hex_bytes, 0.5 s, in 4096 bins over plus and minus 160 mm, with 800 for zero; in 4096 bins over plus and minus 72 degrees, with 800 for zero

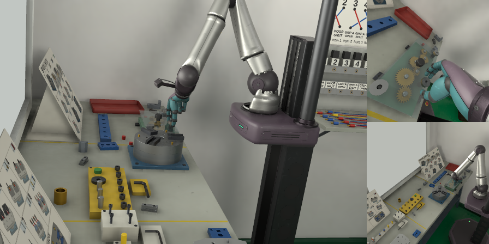R 21 562 1804, 0 100 0, -21 0 98, 41, tips 15 19 124, 24 75 126, 6 75 126, -10 41 64, -22 39 58. Base. Camera 631, 3 30 95, 99 -11 0

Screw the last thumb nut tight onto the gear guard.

80780F806800800800A747FE82A8007FF7D28008017D88008007F380D8067FD80C800800800
